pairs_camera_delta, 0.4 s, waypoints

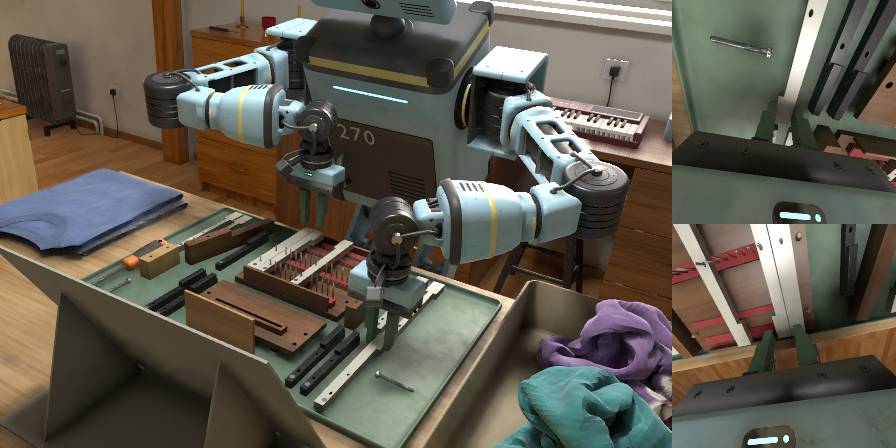R -47 -11 1286, -5 89 45, -85 -28 45, 27. L 72 188 1028, -6 89 45, -85 -28 44, 21. Base. Camera 649, 5 -89 -44

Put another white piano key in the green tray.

R: position x=+4 y=+0 z=+0 rotation rx=-0.2 ry=-0.4 rz=-0.2 | L: position x=-1 y=+3 z=+2 rotation rx=+0.0 ry=+0.7 rz=-0.3 grip=-21 | base forward=+0 left=+0 turn_left=+0.0
